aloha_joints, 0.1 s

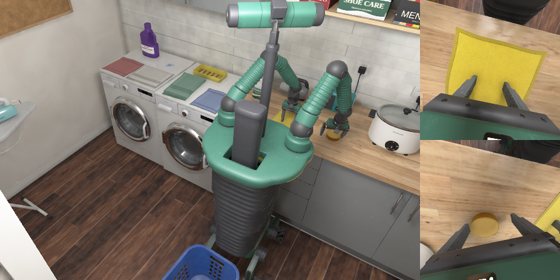R joints 21 25 -8 133 73 21 -117, 425 -312 949, 35 13 -93, -34 94 0, 110. L joints -25 42 8 102 -9 37 36, 442 -38 923, 0 0 -100, 4 100 0, 70. Torso joints 701. Base. Camera -1246 -437 2205, 65 38 -66, 51 -86 1
[-0.442, 0.725, 0.143, 1.773, -0.158, 0.651, 0.636, 0.64, 0.364, 0.439, -0.145, 2.329, 1.268, 0.362, -2.038, 1.00, 0.701, 0.000, 0.000, 0.000]

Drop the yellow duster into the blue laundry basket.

[-0.443, 0.741, 0.140, 1.765, -0.160, 0.644, 0.637, 0.64, 0.393, 0.499, -0.096, 2.305, 1.370, 0.331, -2.134, 1.00, 0.700, 0.000, 0.000, 0.000]
